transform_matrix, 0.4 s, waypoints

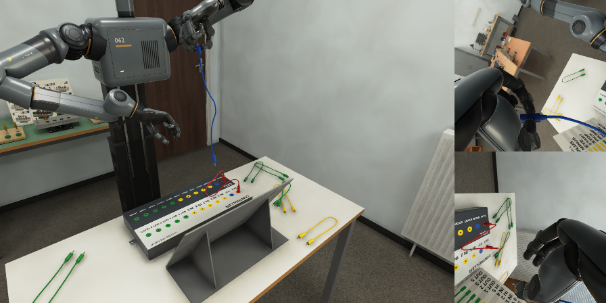R 379 -22 333, 70 25 -67, -34 94 0, 35, tips 16 21 124, 26 72 124, 6 72 124, -13 40 67. L 533 9 655, 33 -10 -94, 27 96 0, 0, tips 17 -33 108, 25 -55 109, 6 -45 65, -13 -42 58. Base. Camera 1216 -447 763, -68 57 -46, 63 77 2
right matrix: -0.630 -0.337 0.699 0.379 -0.227 0.941 0.249 -0.022 -0.742 -0.002 -0.670 0.333; gripper: 0.035; thumb: 0.016 0.021 0.124; index: 0.026 0.072 0.124; middle: 0.006 0.072 0.124; ring: -0.013 0.040 0.067
left matrix: -0.904 0.275 0.327 0.533 0.257 0.962 -0.097 0.009 -0.341 -0.004 -0.940 0.655; gripper: 0.000; thumb: 0.017 -0.033 0.108; index: 0.025 -0.055 0.109; middle: 0.006 -0.045 0.065; ring: -0.013 -0.042 0.058
base: 0.000 0.000 0.000

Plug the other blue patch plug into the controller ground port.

right ring: -0.013 0.041 0.067
left thumb: 0.018 -0.037 0.106; index: 0.025 -0.052 0.107
